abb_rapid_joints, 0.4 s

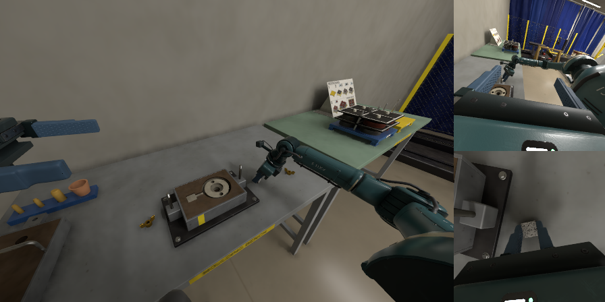R joints 47 54 -47 92 -108 71 -13, 545 -290 21, 33 28 -90, 64 -76 -1, 29. L joints 38 37 4 129 -65 73 -15, 340 120 375, 10 -99 -7, -99 -10 0, 110. Torso joints 380. Base. Camera 115 -25 478, 80 -24 -55, -28 -96 0
T_ROB_R: MoveAbsJ [47.0,53.8,-46.8,91.8,-107.5,71.3,-13.4], vmax, fine, tool0;
T_ROB_R: g_MoveTo 29.1;
T_ROB_L: MoveAbsJ [37.6,36.7,4.5,129.2,-65.0,73.0,-15.1], vmax, fine, tool0;
T_ROB_L: g_MoveTo 110.0;
Set_torso [380.1];
Set_base [0.0,0.0,0.0];

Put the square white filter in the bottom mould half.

T_ROB_R: MoveAbsJ [48.1,58.1,-45.3,108.5,-109.6,77.3,4.8], vmax, fine, tool0;
T_ROB_R: g_MoveTo 23.7;
Set_base [-0.1,-0.1,0.0];
